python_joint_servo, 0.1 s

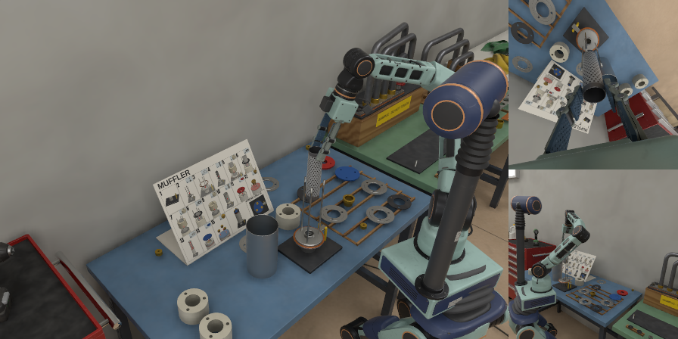R joints 42 46 125 102 -40 86 4, 325 267 419, 9 31 -95, -98 22 -1, 43. Torso joints 282. Base. Camera -637 945 1144, 74 -36 -57, -44 -90 0
arm.servo_j([0.739, 0.810, 2.176, 1.788, -0.702, 1.499, 0.068])
arm.gripper.move(0.043)
torso.move(0.282)
base.move(0.000, 0.000, 0.000)

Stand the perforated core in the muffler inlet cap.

arm.servo_j([0.755, 0.858, 2.140, 1.910, -0.747, 1.411, 0.098])
arm.gripper.move(0.038)
